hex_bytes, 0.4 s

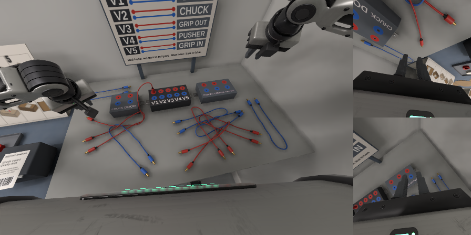R 274 233 417, 12 82 56, 98 0 -20, 24. L -347 348 280, -33 87 37, -74 0 -67, 23. Base. Head -3 57. Camera 461, 0 84 54, 100 0 0

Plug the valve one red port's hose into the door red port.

800800800800800800C937D59459B15C6791421C98800800800800800
